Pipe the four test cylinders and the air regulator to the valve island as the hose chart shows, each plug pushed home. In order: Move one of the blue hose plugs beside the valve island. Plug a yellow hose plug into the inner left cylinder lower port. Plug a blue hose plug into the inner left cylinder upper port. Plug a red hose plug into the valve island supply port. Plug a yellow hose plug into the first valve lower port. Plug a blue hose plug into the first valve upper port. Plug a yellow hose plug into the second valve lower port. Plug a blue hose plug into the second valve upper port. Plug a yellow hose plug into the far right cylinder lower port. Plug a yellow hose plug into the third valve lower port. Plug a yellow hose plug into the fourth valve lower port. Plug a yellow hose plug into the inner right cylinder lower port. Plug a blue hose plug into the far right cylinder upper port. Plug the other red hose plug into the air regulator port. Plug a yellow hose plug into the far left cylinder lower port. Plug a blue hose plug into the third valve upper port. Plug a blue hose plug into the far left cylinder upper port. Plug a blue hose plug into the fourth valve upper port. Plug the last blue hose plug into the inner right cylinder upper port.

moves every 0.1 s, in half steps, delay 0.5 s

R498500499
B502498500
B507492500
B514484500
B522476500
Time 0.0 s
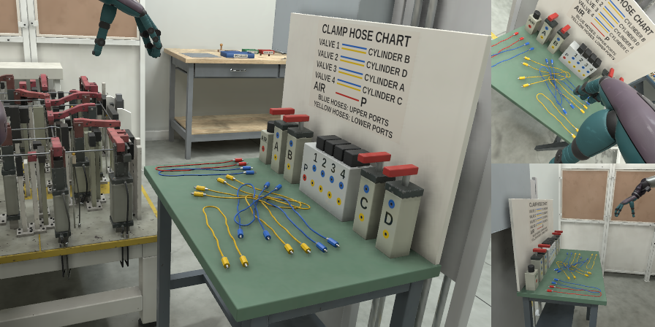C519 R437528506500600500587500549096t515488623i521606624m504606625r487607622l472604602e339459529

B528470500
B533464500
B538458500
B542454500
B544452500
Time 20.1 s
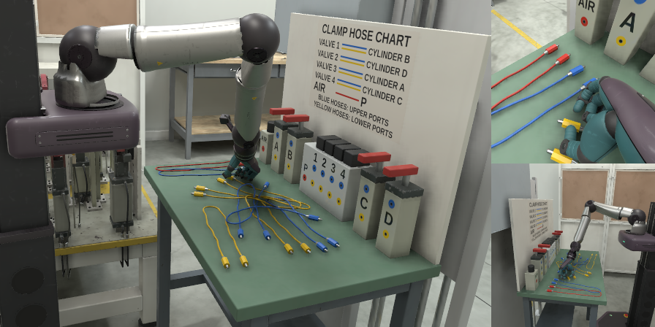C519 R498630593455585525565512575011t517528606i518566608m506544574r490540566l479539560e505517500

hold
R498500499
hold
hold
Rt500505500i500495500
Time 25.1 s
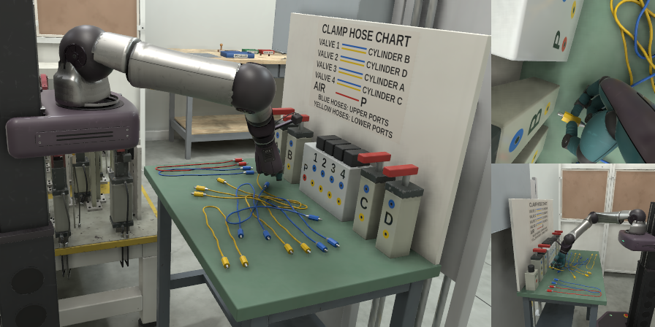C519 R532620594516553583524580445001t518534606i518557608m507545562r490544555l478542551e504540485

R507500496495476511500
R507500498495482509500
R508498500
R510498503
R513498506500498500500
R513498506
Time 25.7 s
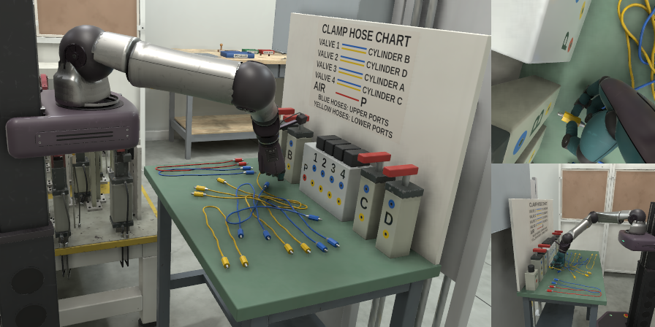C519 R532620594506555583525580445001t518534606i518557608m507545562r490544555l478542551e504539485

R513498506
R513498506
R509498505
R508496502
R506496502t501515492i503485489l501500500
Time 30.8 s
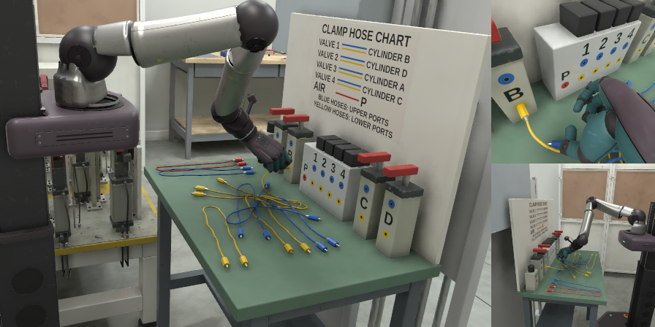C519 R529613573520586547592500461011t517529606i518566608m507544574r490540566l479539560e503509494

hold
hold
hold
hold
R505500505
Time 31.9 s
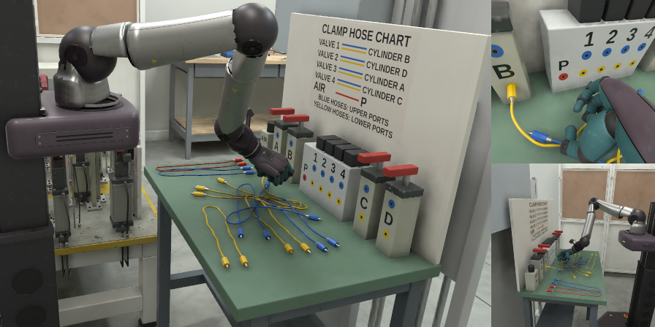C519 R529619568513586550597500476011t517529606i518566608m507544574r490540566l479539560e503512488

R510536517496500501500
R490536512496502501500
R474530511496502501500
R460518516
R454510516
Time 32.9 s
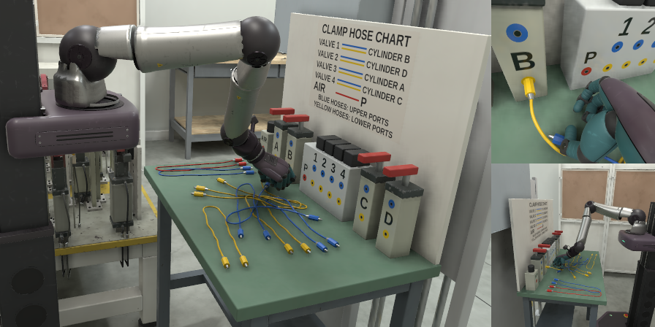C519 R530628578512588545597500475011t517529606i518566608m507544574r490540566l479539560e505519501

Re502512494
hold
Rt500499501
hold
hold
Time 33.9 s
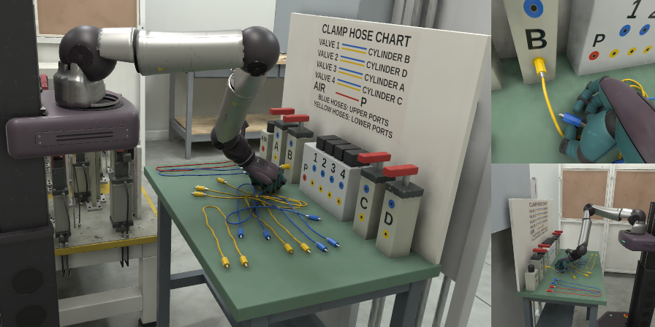C519 R526632580512589544597500475011t518529606i518566608m507544574r490540566l479539560e506523503

Rt500501498i501495498
Rt501514492i503485491m500500498r500500498l500500498
Rt503524485i505477483m500500497r500500497
R503498497t504527483i506476481m500500497l501500497
R507494496t504525484i505476482m500500497r500500497
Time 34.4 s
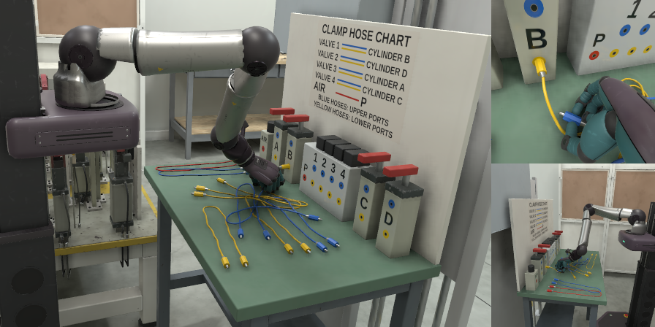C519 R525632580511589544597500475003t518533607i518559608m507544574r490540566l479539560e506523503

R519488491t503522486i505479485m500500497r500500497l501501498
R535480485t502518489i504482488m500500497l500500498
R541464480500506500500t502514492i503485491m500500497r500500497l500500498
R536442477500514500500m500500497l500500498
R520428481501528502500m500500497r500501497l500501498
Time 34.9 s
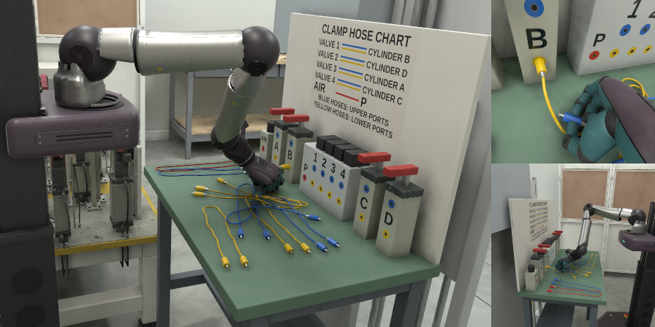C519 R526632580511589544597500475001t517535606i518557608m507544571r490540563l479539557e506523503

R502424486503544505500
R487430494508556515500t502515492i503484490m500500497r499501498l500501498e492462506
R482440499515562527500t502518490i503482488m500501498r499501498e494474492
R481446503525560538500t503521487i504480485e495484472
R481448507535556545500t503523485i505478483r500501499l500501499e496490449
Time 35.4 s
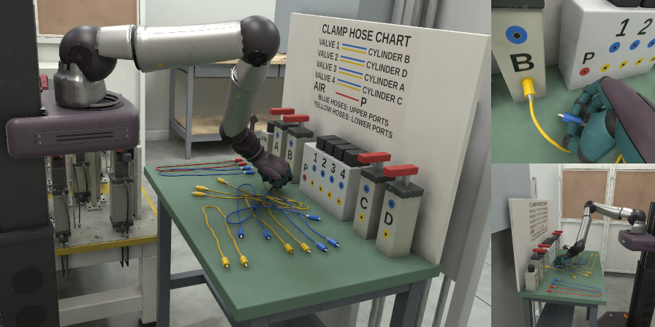C519 R532625577513589544596500471001t517535606i519557609m507544566r491540559l479540554e505518501

R482448512543552547500t504525482i506475480r500502499e495500434
R486450515549548547500t504527480i506474478
R488452520556544547500
R491456525560542544500t504525483i506475481
R497462534560538539500t504527481i506473478
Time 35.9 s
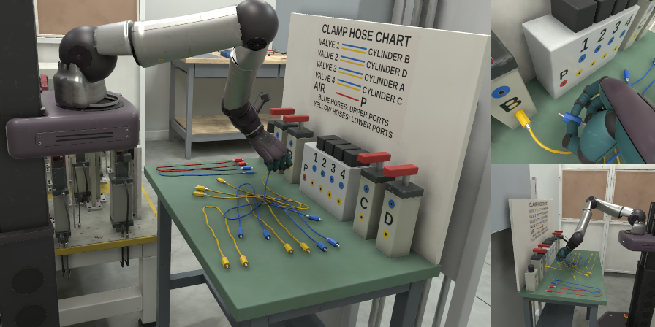C519 R531612576517587546577518438001t517535606i519557609m507545563r490542556l478541552e503510500

R505474543555532532500t504525482i506474479
R511488551545526523500t504523484i506476481m500500499
R515502550533518515500t503519488i505479485m500501498r500501499l500500499e507560496
R515510542520510510500t502515491i504483489e508546508
R512512530t501513492i503485490
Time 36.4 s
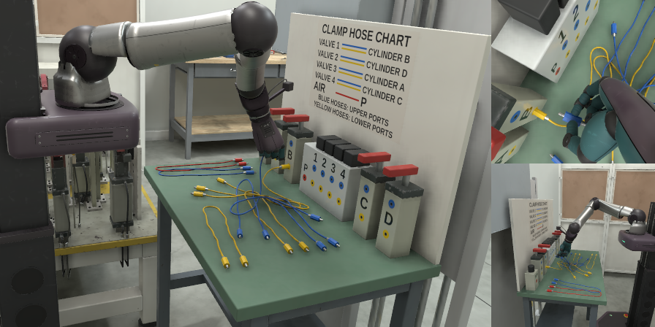C519 R528603581511569571542562433001t517536606i518557609m507545563r490543556l478542551e502512485

R507508519504502501500t502513492m500500501
hold
hold
Ri502485491r500499501l501500501
hold
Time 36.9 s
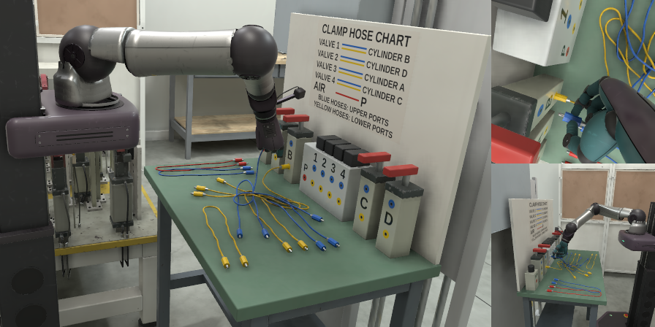C519 R531601592514550585522583448001t517535606i518557609m507546561r490544555l478542550e503523480

hold
hold
hold
hold
hold
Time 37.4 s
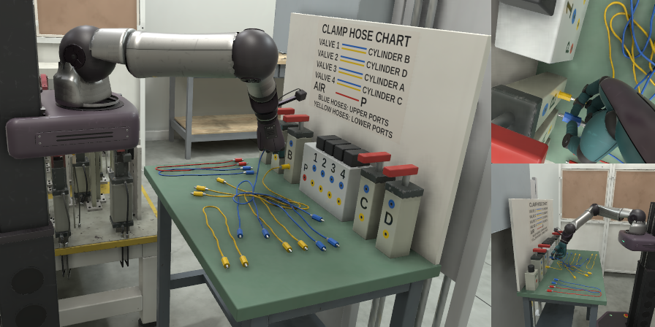C519 R532602593515550586522583448001t517535606i519557609m507546562r490543555l478542550e503524482

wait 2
R510498503498490506500
R521498506497482510500
R525496509497484510500
R521498508
R515498506
R513498506
R513496506
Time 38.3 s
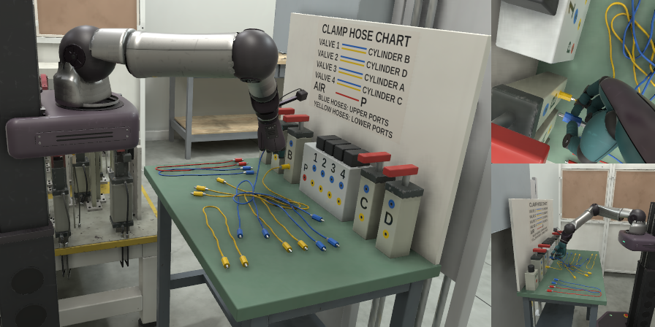C519 R533602593510551586522583449001t517535606i518557609m507546562r490543556l478542551e503524482

R511496505
Rt502515492i504484490
R506496502t502518490i504482488
Rt503520488i505479485
Rt504522485i506477482
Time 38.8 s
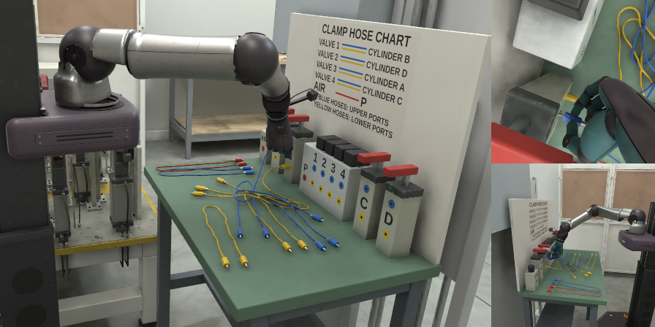C519 R536602595505551586522583449001t517535606i518557609m507546562r490543556l478542551e504526484

Rt505525483i506475480
Rt505527481i507473478
R504496501505500504500
R504496501513502514500i507473477
R504496501521502522500
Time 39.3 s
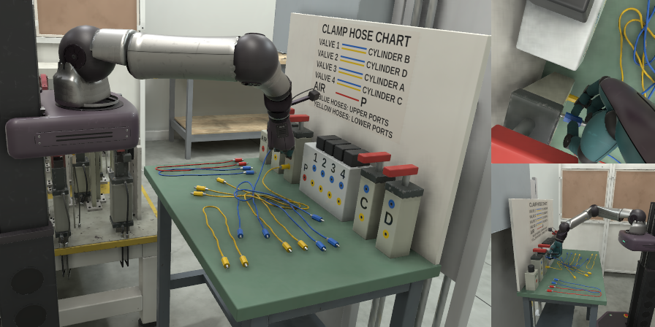C519 R537601595505552586522583449001t516535606i518557609m507546562r490543556l478542551e504526484

R506496502526504526500
R510494503525504523500
R513494504
R517494505
R521494506
R525494509
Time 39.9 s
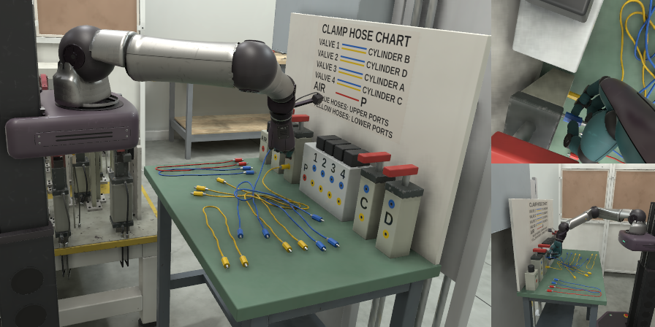C519 R537601596501544590513589456001t516536606i518558609m507546562r490543556l478542551e503531481

R528494510
R526494511
R523492508
hold
hold
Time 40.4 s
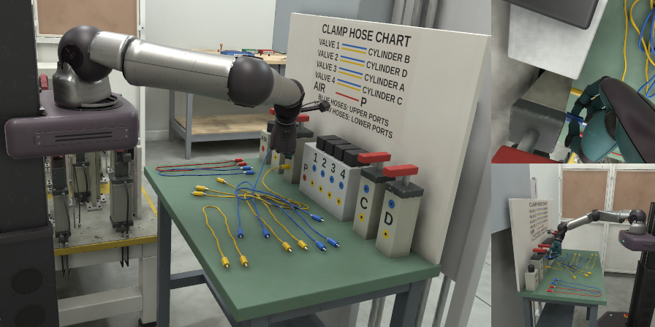C519 R538600596499538592506592462000t515537606i518558609m507546562r490543556l478542551e503536479

R519494505
hold
R517494505t507519487i505477484
R510494503t503507497i502491496
R502494499t500499500i500501500
R499494498t500497500i499503500
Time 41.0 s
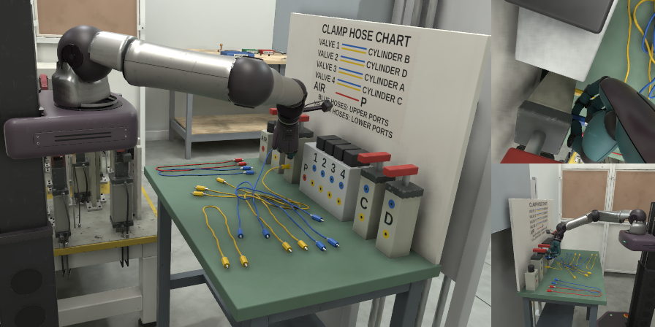C519 R539600597499538592506592462000t512538605i518559609m507546562r490543556l478542551e503536480

Rt500494501i499505499
R490496493500500500500t502490502i499506498m500499505r500498504l500498503
R483494485t504493501m500499506r500499504l500499503
R472490467t504497500i500501499m500498508r500498507l501498506
R456484450t503500500m499499507r500500504l500499503
R429478433t502500500r500500503l500500503e473476424
R409472433498500499500m500500503r500500502l500500502e470466423
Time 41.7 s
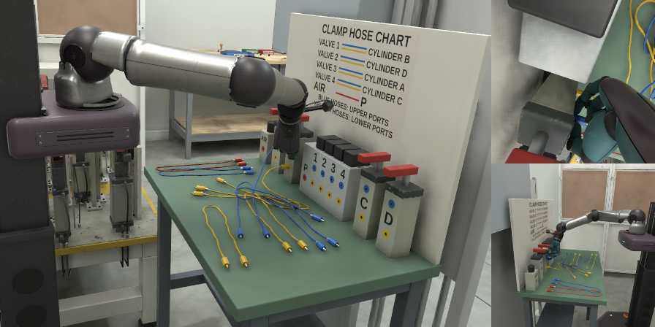C519 R540600597500538593507592462008t512532606i517565609m507545563r490542557l478542551e503536479

R397476482491500495500e491450479
R399484542480498490500r500500502e519434559
R412496600463498483500m500500501r500500502l500500501e542422649
R426508631447500473500r500499501
R436520640435500463500r500499501e523440768
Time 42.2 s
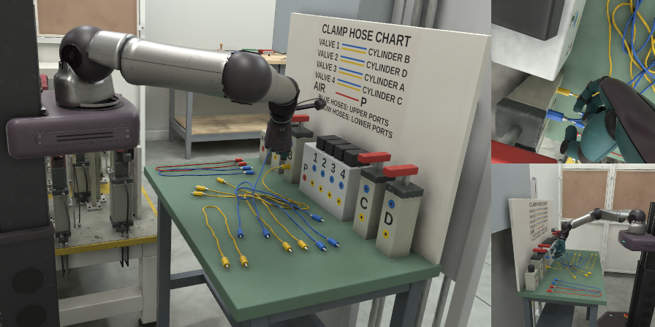C519 R532597588500538593506592462011t517529606i517566608m506544573r490541563l478540557e500533471

R442532640429500457500l501499501e491466792
R445546632426502452500e454494799
R448558627425502450500e415522798
R448570618427502449500e383556777
R451578609431500450500
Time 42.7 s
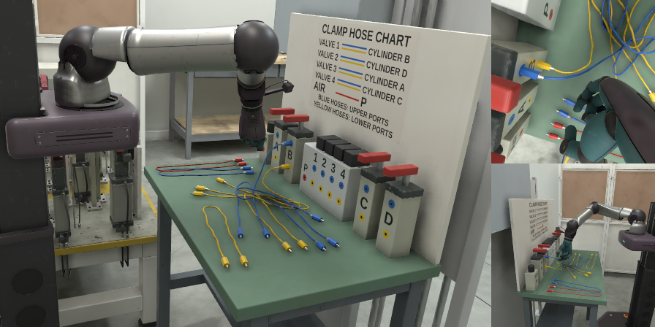C519 R513598603506561579518578439011t517528606i517566608m506543574r490540566l478540559e505517496

R459580588440500456500
R468578562450500463500
R480564534466502474500
R490548514
R498528501492500492500
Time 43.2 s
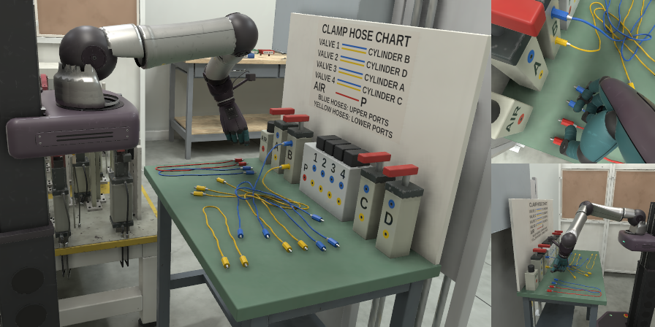C519 R506610625528585544534534413011t517528606i517566608m506543574r490540566l479539560e495519543

hold
hold
R499500498500500500500
hold
hold
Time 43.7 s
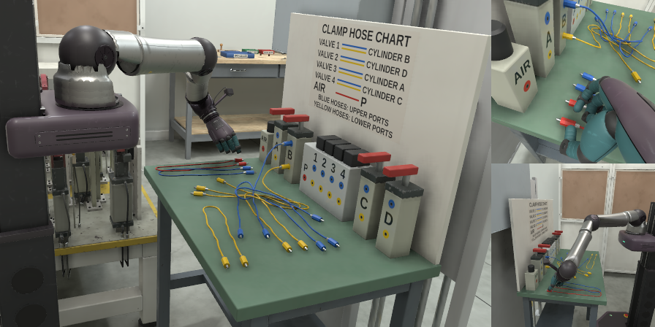C519 R501623636545587520537501407011t517528606i517566608m506543574r490540566l479539560e471537573

R505512497496498499500
R511526499490498497500
R511536499490496497500
R508534500
R501526504502498501500
R498520508507500504500
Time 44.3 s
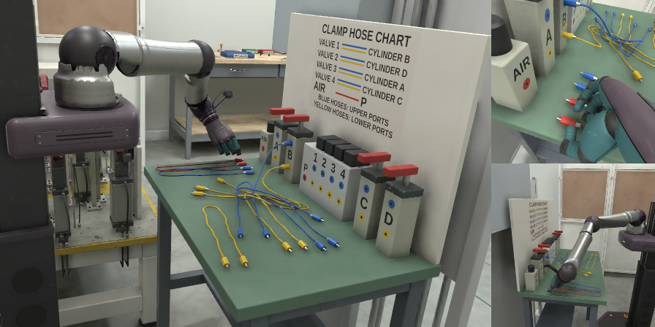C519 R501624635546587519538500407011t517528606i517566608m506543574r490540566l479539560e469539574

R496510507509500505500
hold
hold
hold
hold
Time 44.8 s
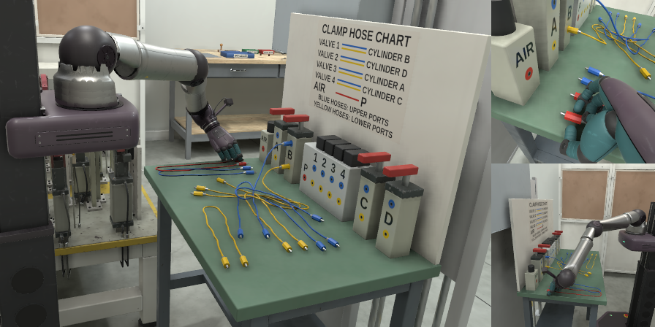C519 R503631636547587516539496408011t517528606i517566608m506543574r490540566l479539560e465545576

hold
hold
hold
R501500496
hold
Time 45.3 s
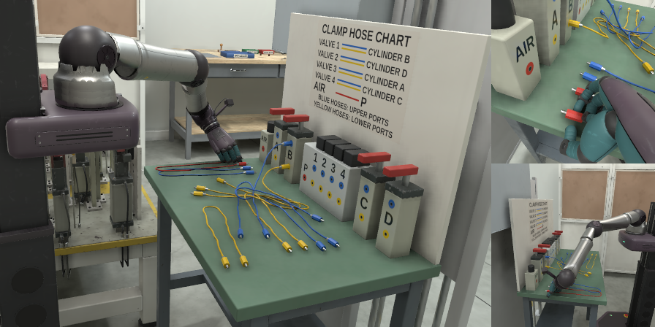C519 R503632637545587519539500408011t517528606i517566608m506543574r490540566l479539560e465545575

Rm499501500
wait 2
Rm500500501
R499498496t500505500i500495500
R500498492
R503498490i500498500
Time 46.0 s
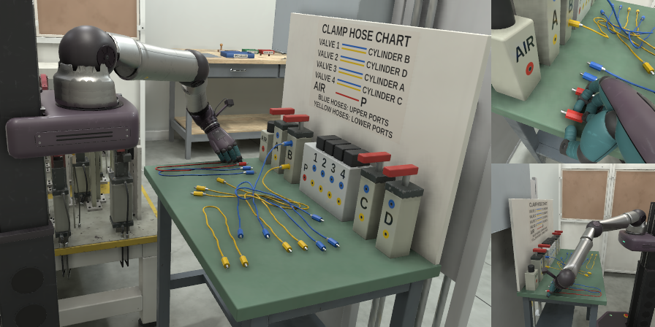C519 R503632637545587519539500408011t517528606i517566608m506544574r490540566l479539560e466545575

Ri500502500
hold
Rt500501500
Rt500502500
Rt500503500
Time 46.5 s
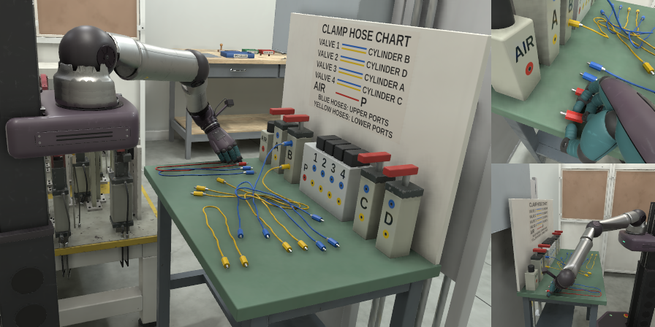C519 R503632637545587519539500408006t517532606i518563608m506544574r490540566l479539560e466545575

hold
hold
R498494499
R497488503t501501498i501494498m501500500r500500499l500500499
R498472501502500501500t502512492i503484492m500500497r500500497l500500498
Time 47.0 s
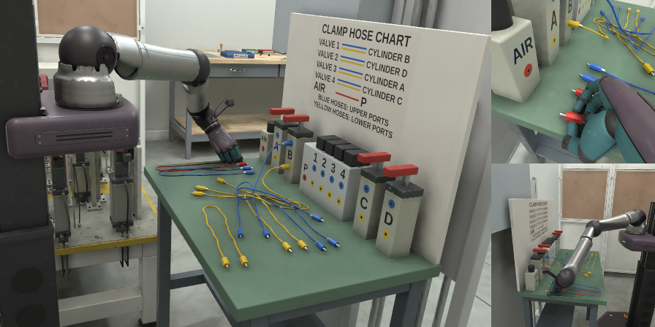C519 R503632636545587519539500408005t517534606i518565608m506544574r490540566l479539560e467545575

R499448498506500502500t503521485i505477485l500500497
R508426477509500505500t504524483i505477484m500500497r500500497
R520408450513500506500m500500497r500500497l501501497
R535402418516500509500t503525480i505477484m500500497r500500497
R546404394520500510500m500500497r500500497l501501498
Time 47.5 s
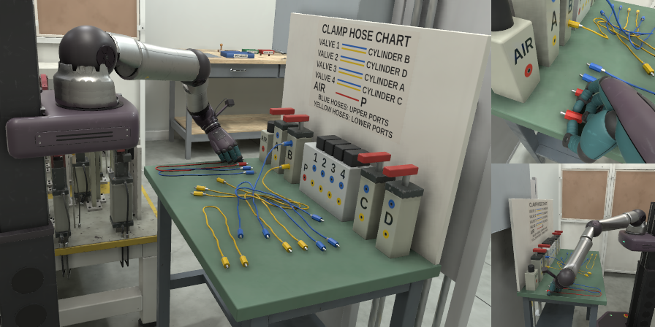C519 R503632637545587519539500408002t517537606i518564608m506544574r490540566l479539560e466545575

R553410378522500512500t503526478i505478485m500500497r500500497l500500498
R555414370523500513500e593400343
R557422364523500515500m500500497r499501498l500500498e581414329
R559432363523500513500
R560446359523500513500
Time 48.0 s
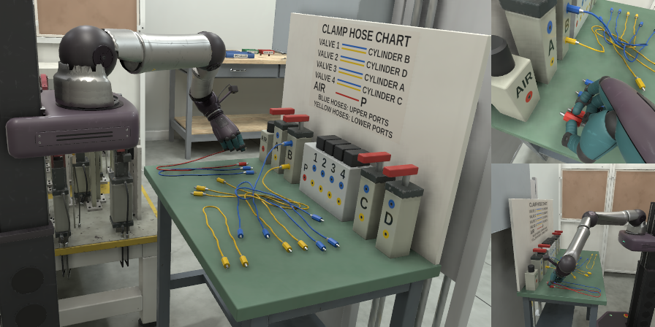C519 R506616629542587526539509408000t518537607i518560607m506544569r491540561l479540555e483525561

R561460355523500513500t504526477m500501498r500501498l500501499
R562472351523500513500
R565486350523500513500e503468310
R565508356523498513500r500502499l500501499e496494322
R569538370523498513500e493522345
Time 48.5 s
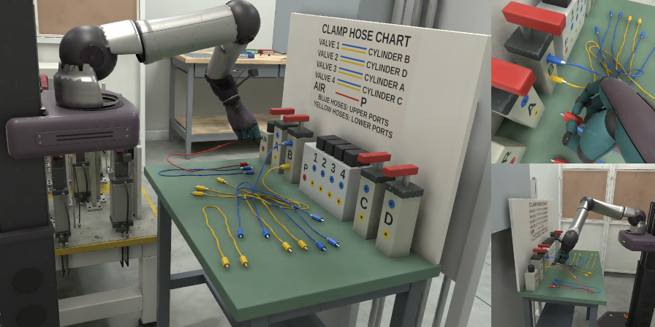C519 R517600604535585541538527412000t518537608i518560607m506544565r490540558l479540552e499507527

R566570404522498512500e499550384
R558600450520500512500e511578437
R543610487516500509500e519592476
R530604511511500505500
R519582516508500502500
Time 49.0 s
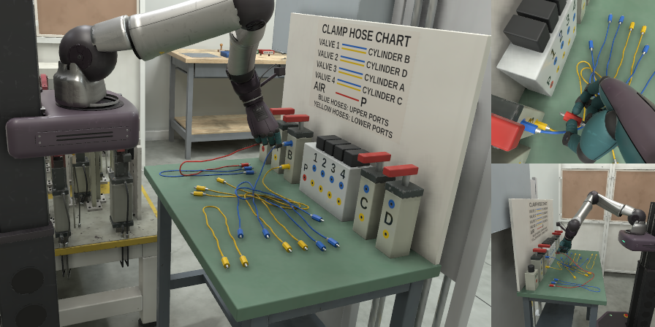C519 R529596578528580553535543417001t518537608i518561607m506545563r490542556l478541551e500501497

R511554513504500501500
R504530509
R501514504
Rt503526476i505477485
hold
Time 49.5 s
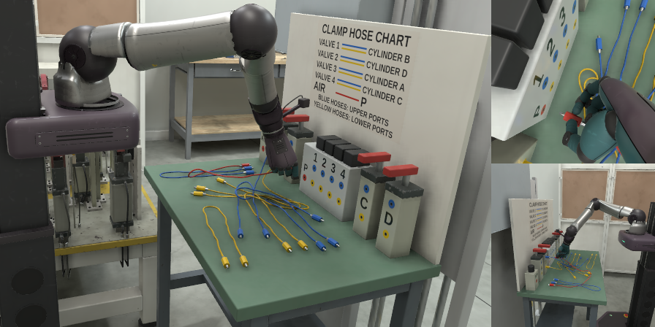C519 R540614568522574563532556424001t518537608i518561607m506545563r490543556l478542551e502514483

hold
hold
hold
R498498499
R498498501
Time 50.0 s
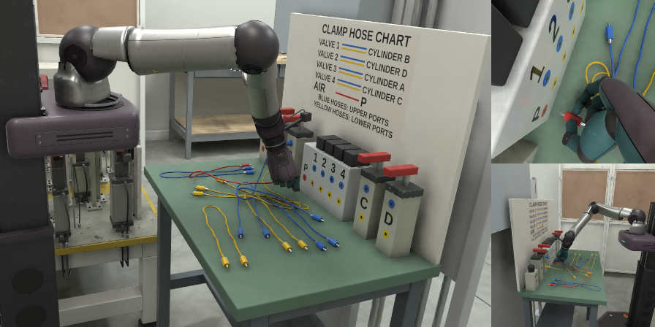C519 R542621570521573565532557425001t518537608i518561607m506545563r490543556l478542551e504520485

hold
hold
R498498499
hold
hold
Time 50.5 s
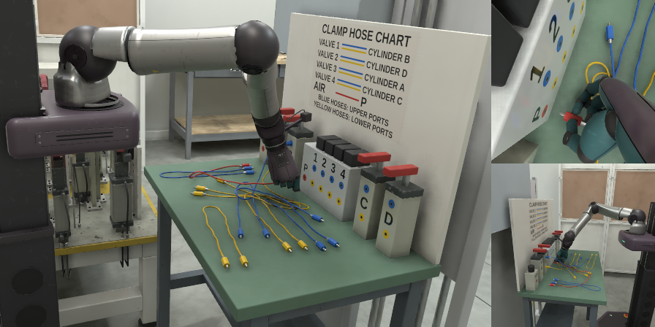C519 R542621570522573565532557425000t518538607i518561608m506545563r490543556l478542551e504520486

R507492504503498497500
R514486508505494491500
R520486510
R518490509t503523479i506474480
R516496509
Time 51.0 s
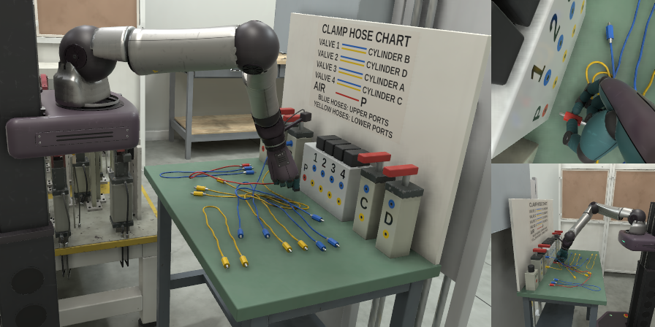C519 R542621570522573565532557425000t518538607i518561608m506545563r490543556l478542551e504520486

R513498506t503521482
R511498505
R509496505
hold
hold
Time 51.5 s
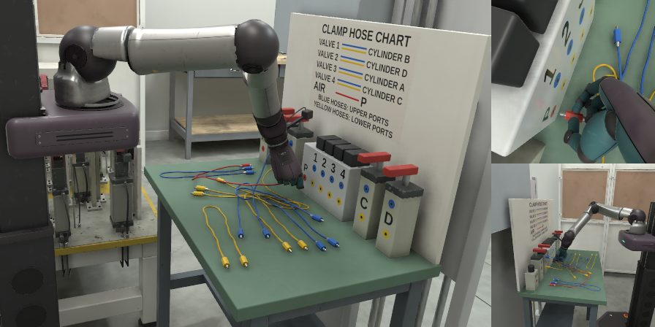C519 R545619572523571567536557426000t518540604i518563610m506545563r490543556l478542551e504520486

hold
Rt503521483i506474478
hold
hold
R503496503498506506500
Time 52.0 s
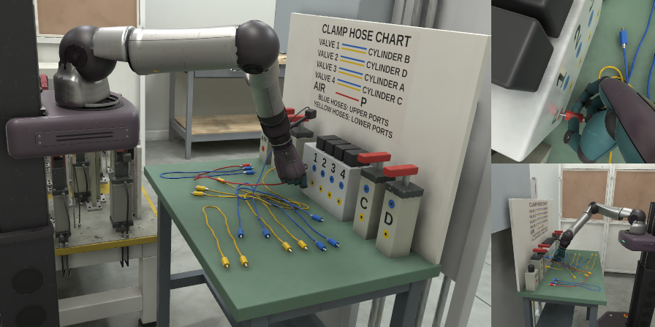C519 R547619573522571567536558426000t518540604i518563610m506545563r490543556l478542551e504520487

R503494505495514511500
R502494507491520516500t504521484
R504492507491520518500
R506492508494514513500
R510492509498508508500
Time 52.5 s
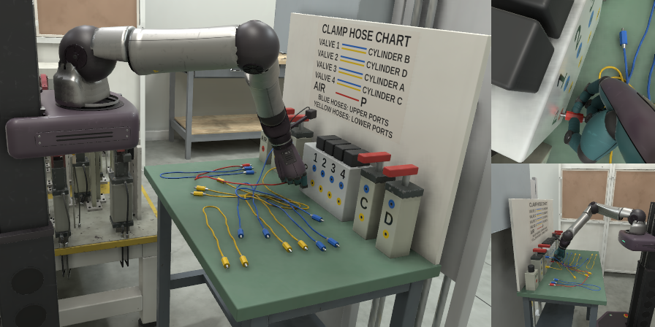C519 R547619573523571567536558426000t517540604i518563610m506545563r490543556l478542551e504520487

R512494510
R518492511t504521485
R520492512
R523492513
R525492513
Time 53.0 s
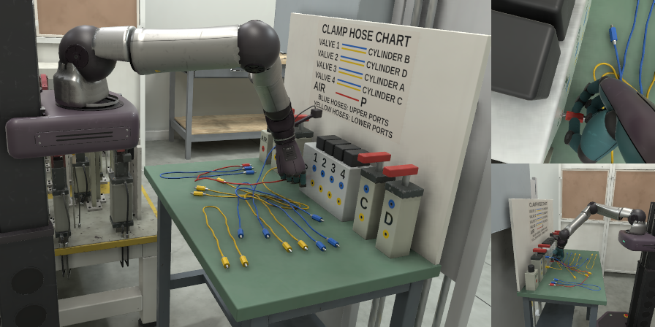C519 R547619573522576561522557421000t517540604i518563609m506545563r490543556l478542551e505520491

R527494514t508522486i507471479
hold
hold
hold
hold
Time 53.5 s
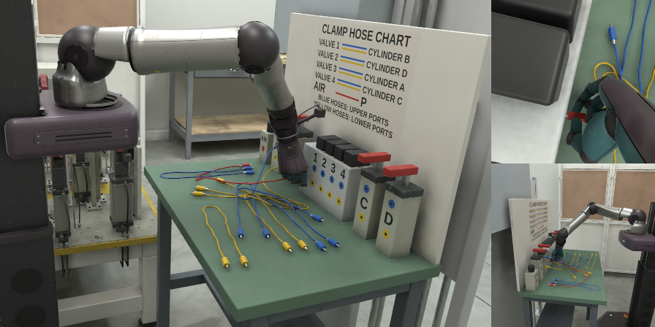C519 R548619574522577560519557420000t514541603i518564609m506545563r490543556l478542551e505521493

hold
hold
R515492506505502491500
R514492508507506483500
R517492507506516485500
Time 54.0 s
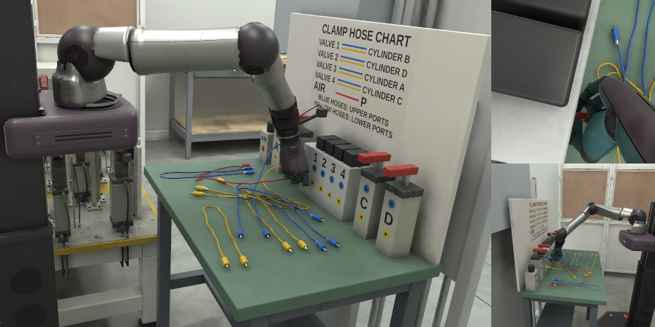C519 R550619575522577560519557420000t513541604i517564610m506545563r490543556l478542551e505522494

R517492507502522494500
R519492507498520508500
R519492505493514519500
R519492505492500523500
R519492505492488521500
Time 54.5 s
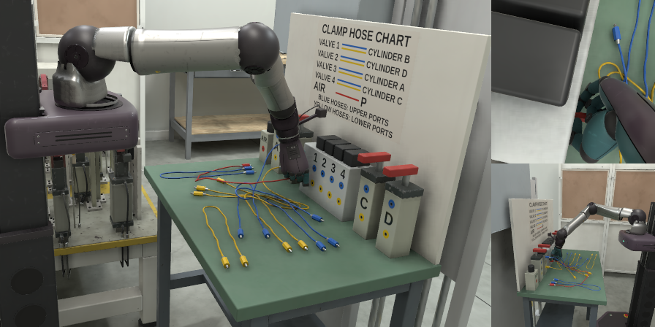C519 R550619575525576560519557420000t514541604i517564610m506545563r490543556l478542551e505521494

R517492505497478512500
R515494504501474502500t508522484i507470478e501510490
R515494504505478489500e499504481
R513494504509484482500
R513494504507500483500
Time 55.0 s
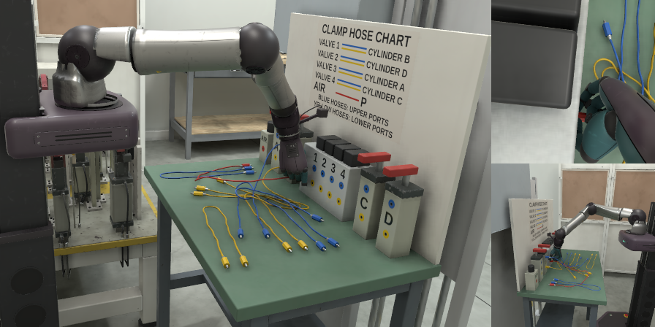C519 R551619575525579556507556417000t513542604i517564610m506545563r490543556l478542551e505523497

R515494504504512493500
R515492506501514498500
hold
R515492504
hold
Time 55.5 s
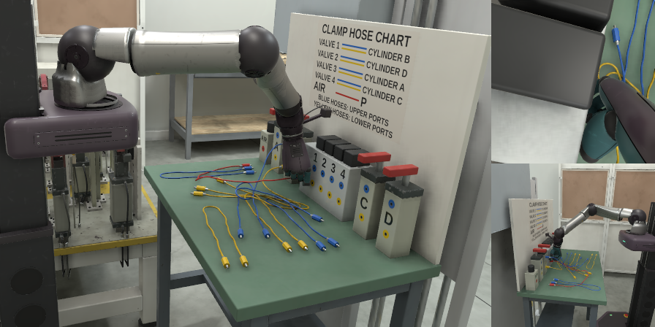C519 R550619575519578559519556420000t514542604i517565610m506545563r490543556l478542551e505523494

hold
R510494501
R504494499
R499494498
R495494495
